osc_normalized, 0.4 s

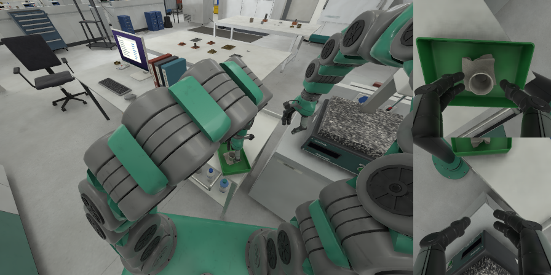R 511 -308 212, 0 0 -100, 97 26 0, 40, tips 0 -29 145, 12 28 146, -12 28 147. L 443 -76 54, 0 0 -100, -97 -26 0, 62, tips 0 40 146, 12 -39 147, -12 -39 147. Camera 28 9 639, 66 8 -75, 12 -99 0

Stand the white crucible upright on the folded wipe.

[0.000, 0.000, 0.000, 0.000, 0.000, 0.000, 0.37, 0.000, 0.000, 0.000, 0.000, 0.000, 0.000, 0.000, 0.000, 0.000, 0.012, 0.111, 0.427, 0.000, 0.000, 0.000, 0.01, 0.000, 0.000, 0.000, 0.000, 0.000, 0.000, 0.000, 0.000, 0.000]
